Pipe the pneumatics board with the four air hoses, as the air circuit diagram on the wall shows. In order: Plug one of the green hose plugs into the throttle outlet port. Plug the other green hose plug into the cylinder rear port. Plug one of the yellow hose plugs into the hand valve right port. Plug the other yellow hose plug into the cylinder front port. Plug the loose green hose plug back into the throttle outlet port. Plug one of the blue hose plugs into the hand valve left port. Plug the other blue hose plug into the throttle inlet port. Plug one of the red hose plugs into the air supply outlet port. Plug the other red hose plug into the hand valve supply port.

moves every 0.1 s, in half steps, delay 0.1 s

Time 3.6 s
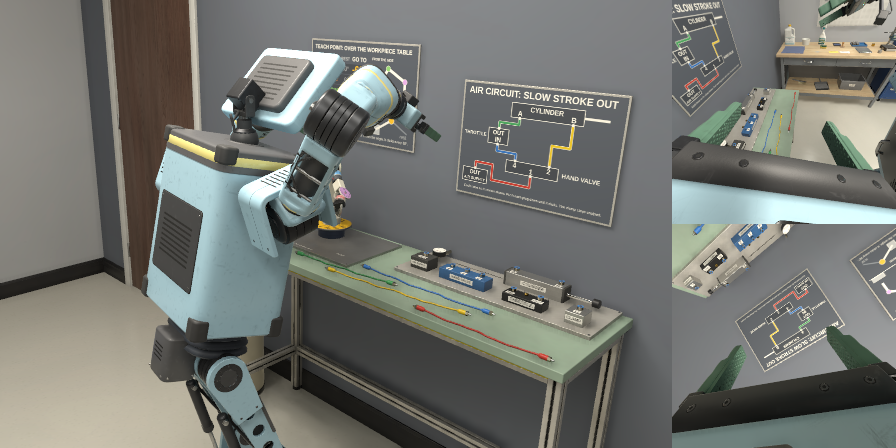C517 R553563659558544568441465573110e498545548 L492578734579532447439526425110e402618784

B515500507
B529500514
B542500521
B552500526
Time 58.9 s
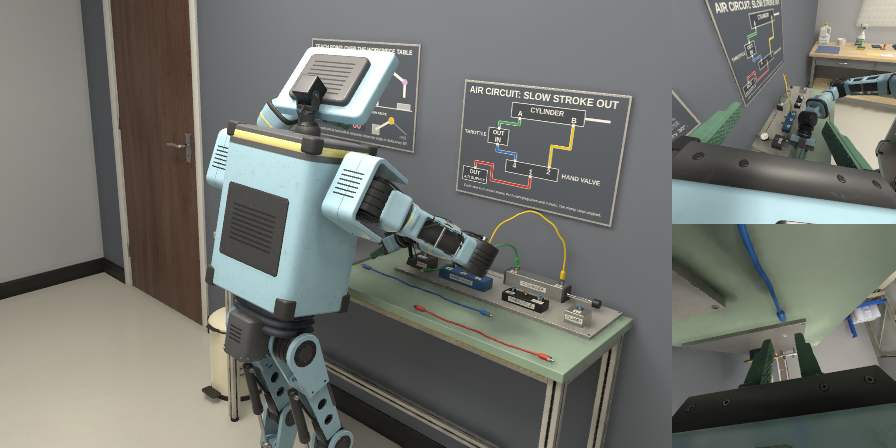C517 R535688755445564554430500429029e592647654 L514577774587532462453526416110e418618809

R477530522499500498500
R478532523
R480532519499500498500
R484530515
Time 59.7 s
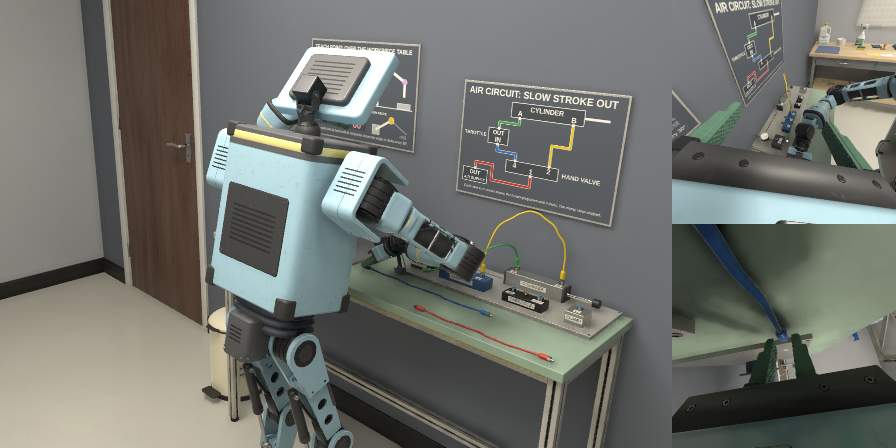C517 R528700762446565553430500428022e586653662 L514577774587532462453526416110e418618809

hold
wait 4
R500500500500502500500
hold
hold
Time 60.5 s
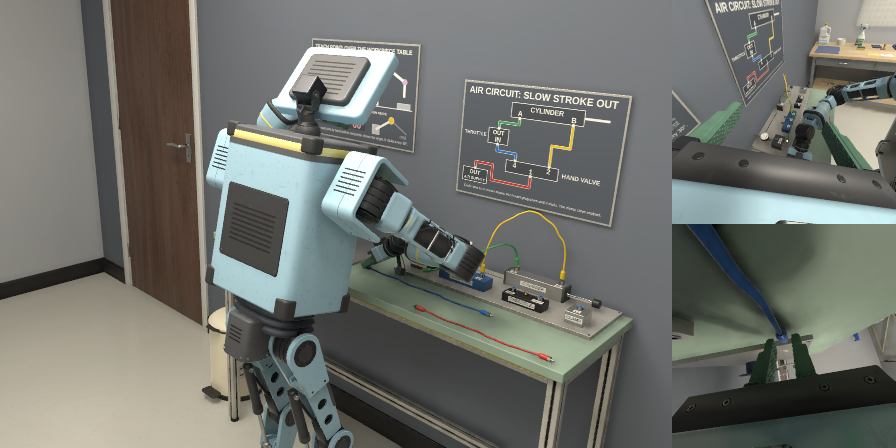C517 R528700762446565553430500429022e585654662 L514577774587532462453526416110e418618809

hold
R517478483499500498508
R535456467e532466466
R539450463
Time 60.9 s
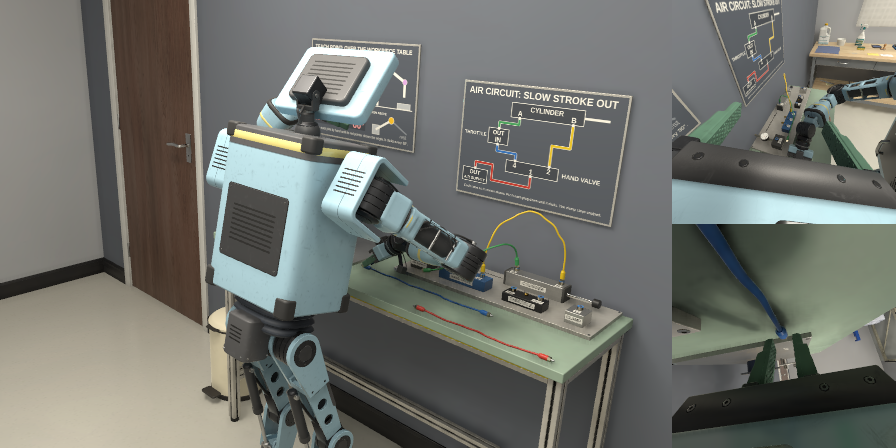C517 R530697760447566553429500429030e587653661 L514578775587532461453526416110e418618809

R529462469
R516478482
hold
R502498499
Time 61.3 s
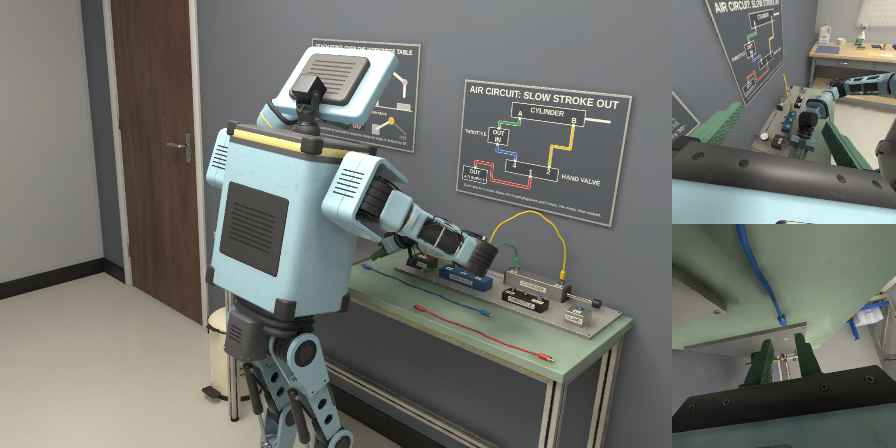C517 R536689754447566554429500429030e592647654 L514577774587532461453526416110e418618808

hold
hold
hold
R490512510501500502492
R481522521503500503500
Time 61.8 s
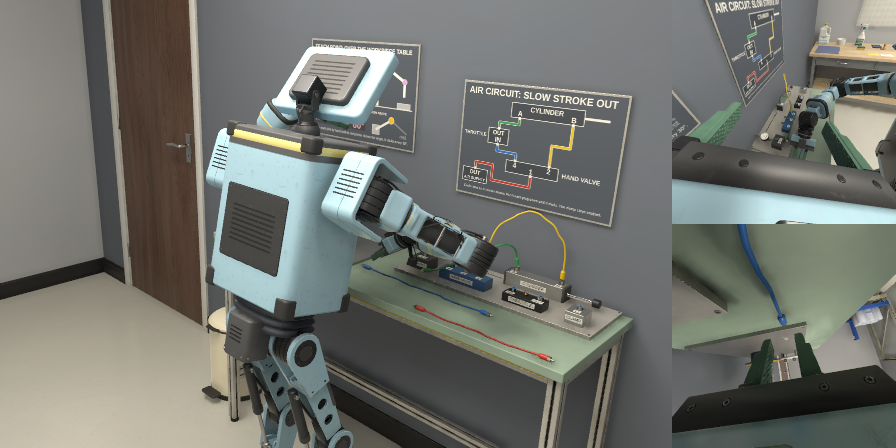C517 R536689754447566553429500429030e592647654 L514577774587532462453526416110e418618808

R475526523505500506500
R476526525506500508500
R479530522504500505500
R484526518504500502500
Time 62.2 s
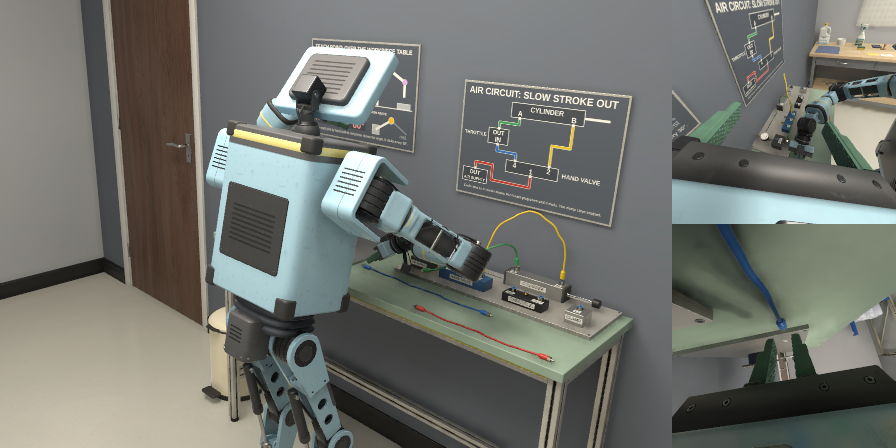C517 R531695759444562555430499429022e588652657 L514577775587532462453526416110e418618808

R486520511
R492514506500500500500
R497508505
hold
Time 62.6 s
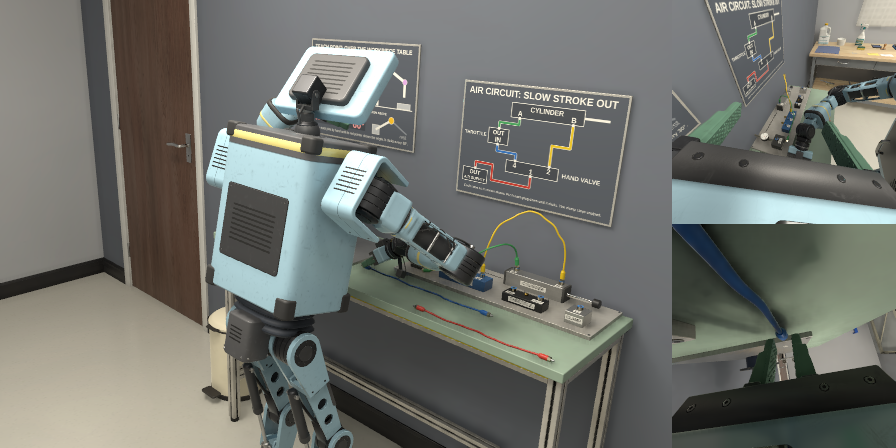C517 R528699762443560556430500429022e585655660 L514577774587532462453526416110e418618808

R498502501
hold
R500500500
hold
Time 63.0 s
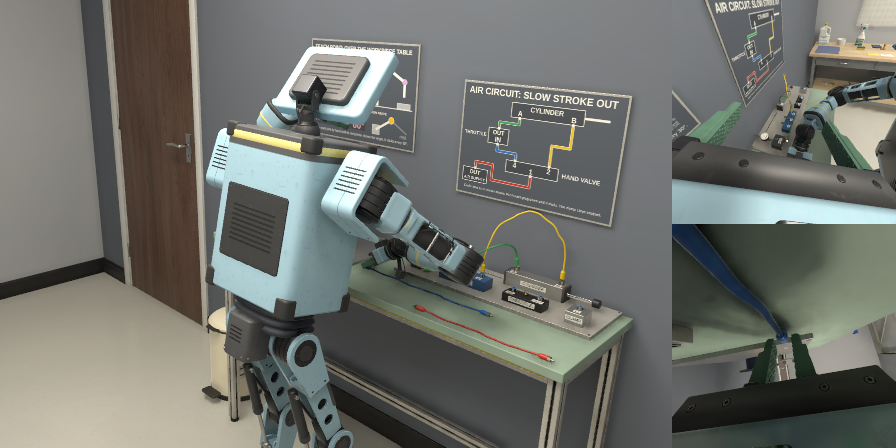C517 R528700762443561556430500429022e585655660 L514577774587532462453526416110e418618808

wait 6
R513480487497500497504
R528460474495500494500e532466482
R550444467487500487500e543444483
R568438460479498481500e545430486
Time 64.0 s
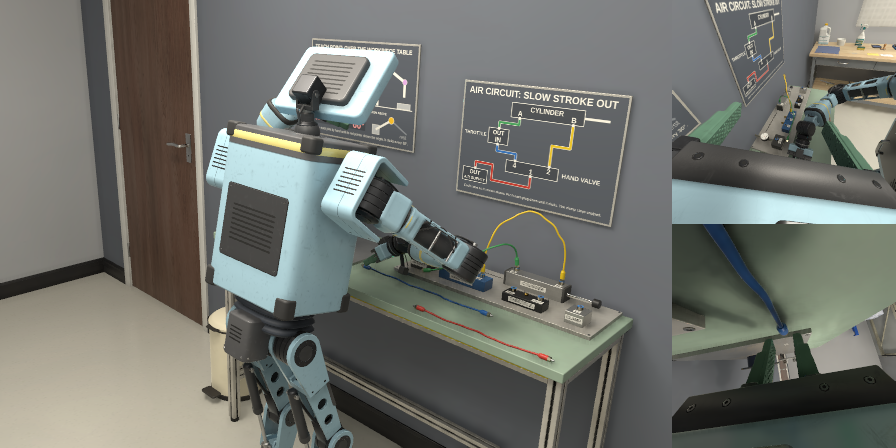C517 R531695760445563555430500429026e588652658 L514577775587532462453526416110e418618809

R582438461474498472500e542420494
R592450461469498468500e535420502
R602462463467498465500e528424508
R610474467467498465500
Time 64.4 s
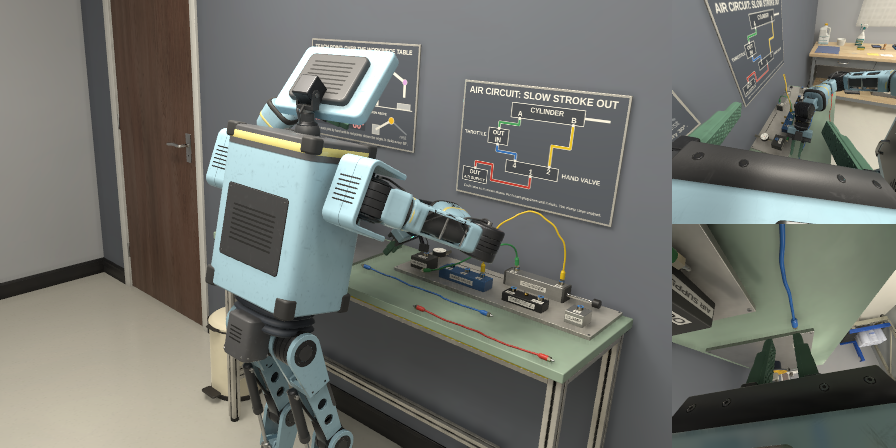C517 R548683751458581541430500429026e597635656 L514577774587532461453526416110e418618809

R614486472468500467500
R612496476472500472500
R588506487482498481500
R560512497491498492500
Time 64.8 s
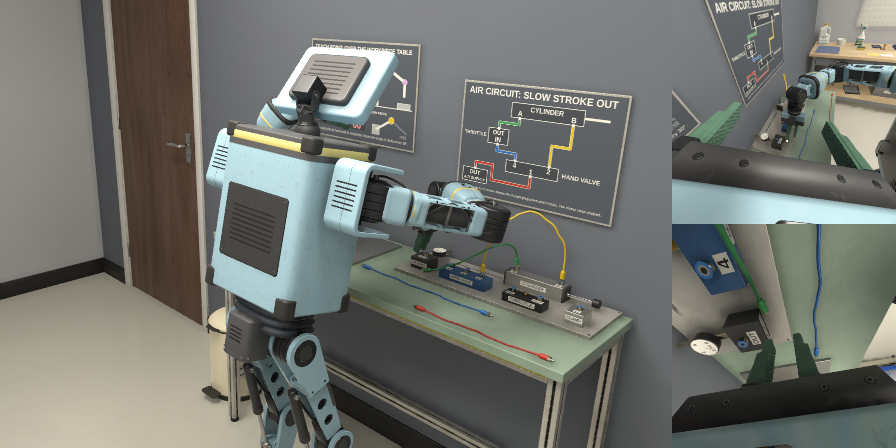C517 R572679744479596521430500428026e600624658 L514577774587532462453526416110e418618809

R533510502496500495500
R514504501
hold
hold
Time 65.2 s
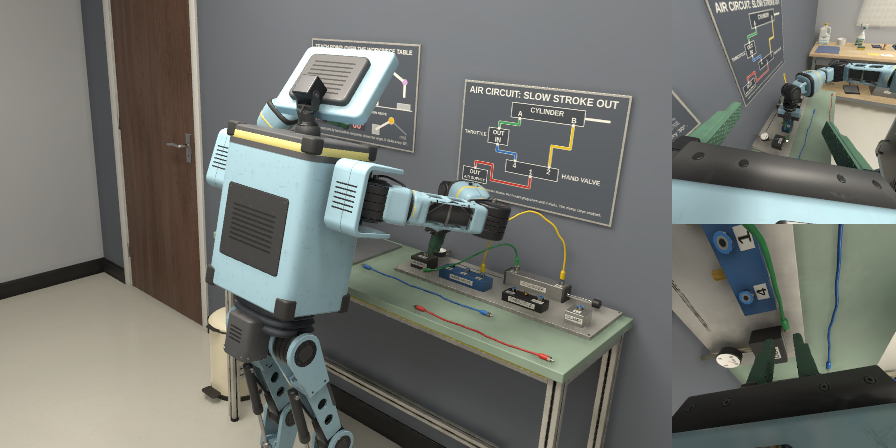C517 R581680744483597516431500428026e600623659 L514577774587532462453526416110e418618809

hold
R497516500500500500496
R496530501
R496538501501500502500
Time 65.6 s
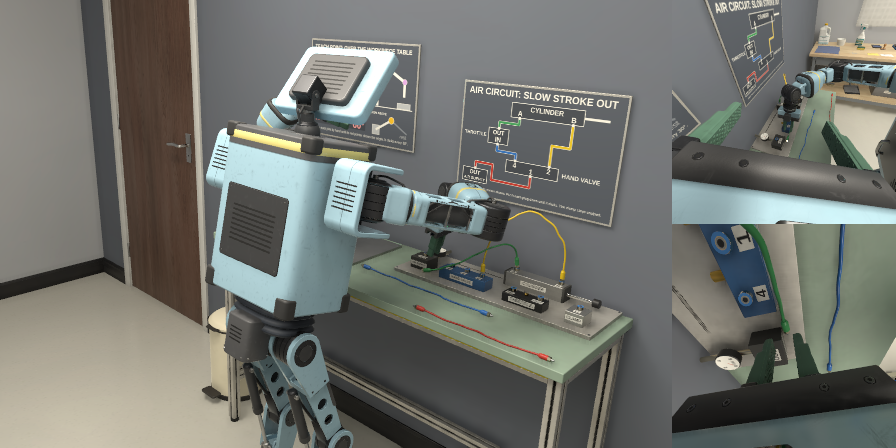C517 R581683744483597516431500428026e600624659 L514577774587532462453526416110e418618809

R494540502e496514501
R493540504501500502500e495512504
R494540505
R494536505
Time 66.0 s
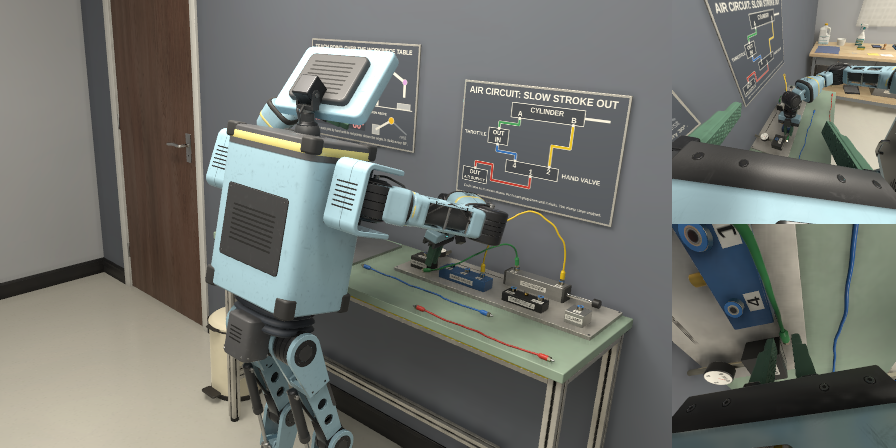C517 R579691744482597517431500428022e599627660 L514577774587532462453526416110e418618809

R494528505
R495518504
R497514503
hold
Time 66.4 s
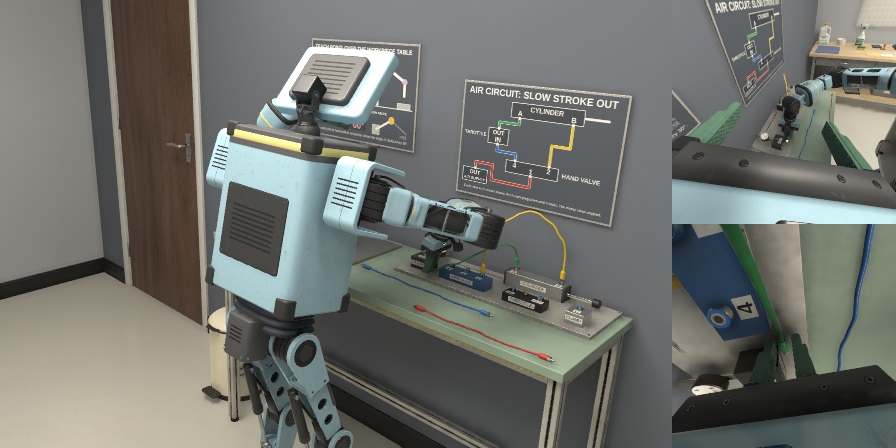C517 R578697745482597517431500428022e598631661 L514577774587532462453526416110e418618809

R500504500
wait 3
R500500500500500500478
hold
hold
